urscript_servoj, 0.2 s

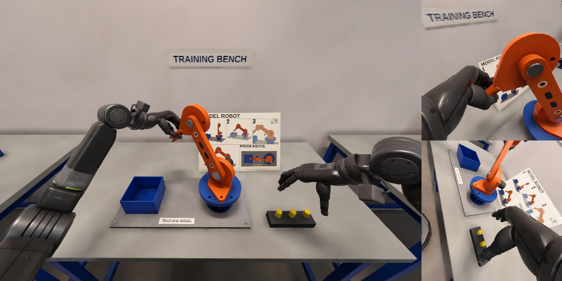R joints 42 61 -15 124 84 -87 0, 401 -262 991, 0 0 -100, 71 70 0, 96, tips 15 -12 123, 21 106 124, 4 106 125, -13 107 122, -28 104 102. L joints 67 29 -30 84 71 -67 20, 626 112 1076, 8 -59 -80, -91 29 -30, 15, tips 15 -34 124, 21 -62 125, 5 -66 124, -12 -72 122, -29 -61 109. Torso joints 258. Base. Head 0 29. Camera 119 -2 1368, 84 0 -54, 0 -100 0
servoj([0.7287, 1.0731, -0.2532, 2.1561, 1.4708, -1.5183, 0.0026]) # right
rq_move(0) # right
set_thumb([0.015, -0.012, 0.123]) # right
set_index([0.021, 0.106, 0.124]) # right
set_middle([0.004, 0.106, 0.125]) # right
set_ring([-0.013, 0.107, 0.122]) # right
set_little([-0.028, 0.104, 0.102]) # right
servoj([1.1647, 0.5135, -0.5242, 1.4649, 1.2414, -1.1678, 0.3556]) # left
rq_move(216) # left
set_thumb([0.015, -0.034, 0.124]) # left
set_index([0.021, -0.062, 0.125]) # left
set_middle([0.005, -0.066, 0.124]) # left
set_ring([-0.012, -0.072, 0.122]) # left
set_little([-0.029, -0.061, 0.109]) # left
set_torso([0.258])
set_base([0.000, 0.000, 0.0000])
set_head([-0.0017, 0.4984])

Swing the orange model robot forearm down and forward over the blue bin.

servoj([0.7301, 1.0722, -0.2546, 2.1562, 1.4697, -1.5192, 0.0033]) # right
servoj([1.1052, 0.5671, -0.5053, 1.5502, 1.1852, -1.1500, 0.4646]) # left
rq_move(255) # left
set_thumb([0.019, -0.066, 0.109]) # left
set_index([0.020, -0.044, 0.119]) # left
set_middle([0.004, -0.058, 0.121]) # left
set_ring([-0.012, -0.067, 0.121]) # left
set_little([-0.025, -0.059, 0.108]) # left
set_base([0.000, 0.000, 0.0002])
